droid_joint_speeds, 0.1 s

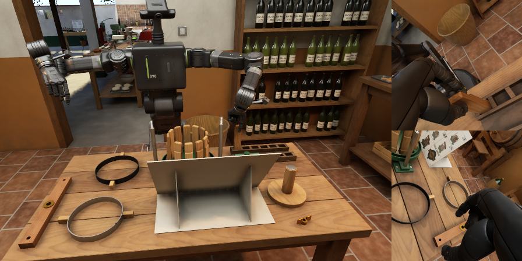R joints 55 83 -29 105 104 -79 -18, 410 -391 346, 0 0 -100, 76 64 0, 35, tips 14 12 124, 15 81 125, 7 44 74, -10 40 66, -22 39 60. L joints 93 56 -107 84 109 -106 -152, 383 381 149, 0 0 -100, 100 0 0, 9, tips 15 -31 125, 24 -56 126, 7 -55 126, -10 -40 66, -22 -39 60. Torso joints 294. Base. Camera 1398 84 664, -89 7 -45, 9 100 -2

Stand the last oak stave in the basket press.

[0.00, 0.00, 0.00, 0.00, 0.00, 0.00, 0.00, 0.64, 0.000, 0.000, 0.000, 0.000, 0.000, 0.000, 0.000, 0.000, 0.000, 0.000, 0.000, 0.000, 0.000, 0.000, 0.000, 0.00, 0.00, 0.00, 0.00, 0.00, 0.00, 0.00, 1.00, 0.010, -0.098, -0.040, -0.014, 0.041, -0.017, -0.001, 0.040, -0.020, 0.000, 0.000, -0.016, 0.006, -0.008, -0.015, 0.000, 0.000, 0.000, 0.00]
